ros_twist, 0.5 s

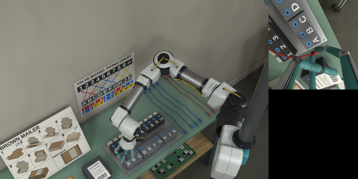R 492 -11 109, 12 1 -99, 7 100 2, 38, tips 0 54 154, 11 3 200, -11 3 200. Base. Camera 152 752 1565, 23 -63 -74, -95 -32 -2

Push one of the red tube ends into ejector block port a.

twist: {linear: {x: 0.011, y: -0.004, z: -0.014}, angular: {x: -0.74, y: 0.14, z: 0.24}}
gripper: {position: 0.023}
thumb: {thumb_x: 0.000, thumb_y: 0.000, thumb_z: 0.000}
index: {index_x: 0.000, index_y: 0.000, index_z: 0.000}
middle: {middle_x: 0.000, middle_y: 0.000, middle_z: 0.000}
cmd_vel: {linear: {x: 0.000, y: 0.000}, angular: {z: 0.000}}
